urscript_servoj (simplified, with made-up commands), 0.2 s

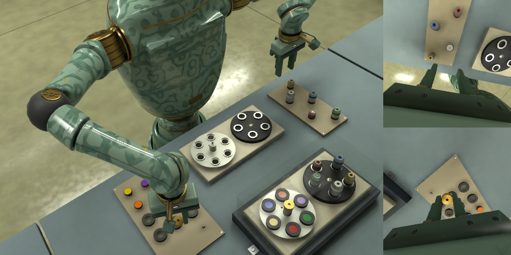R joints 121 49 -126 90 -100 85 -145, 533 -328 951, 0 -1 -100, -42 -91 1, 25. L joints 118 70 -106 144 128 -104 105, 316 261 985, -1 0 -100, 0 -100 0, 47. Torso joints 297. Camera 936 -494 1764, -58 34 -74, 58 81 -8
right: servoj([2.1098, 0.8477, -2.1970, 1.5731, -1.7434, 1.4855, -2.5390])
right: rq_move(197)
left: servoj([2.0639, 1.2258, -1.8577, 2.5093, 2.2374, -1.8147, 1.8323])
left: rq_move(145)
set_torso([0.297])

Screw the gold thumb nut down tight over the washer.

right: servoj([2.1345, 0.8504, -2.1823, 1.7148, -1.7692, 1.4805, -2.4628])
right: rq_move(212)
left: servoj([2.0645, 1.2261, -1.8574, 2.5104, 2.2376, -1.8149, 1.8331])
